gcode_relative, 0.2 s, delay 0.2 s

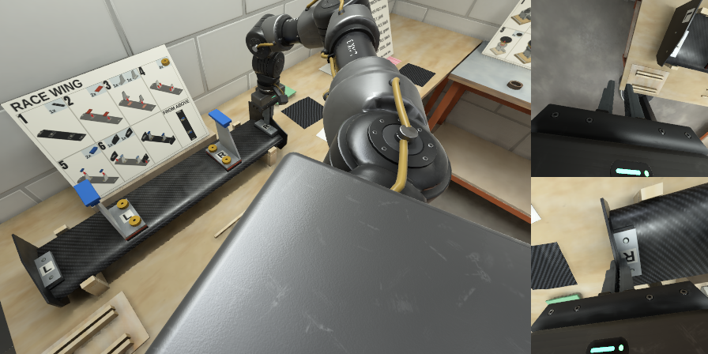R 426 -684 109, 0 0 -100, 29 96 -1, 4. L 580 219 314, 0 0 -100, -29 -96 0, 18. Base. Head -60 52. Camera 87 -65 685, 30 -54 -79, -87 -49 0

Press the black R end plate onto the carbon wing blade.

T1 G91 G1 X-0.1 Y-0.4 Z-2.6 A0.0 B0.0 C0.0 S0.0
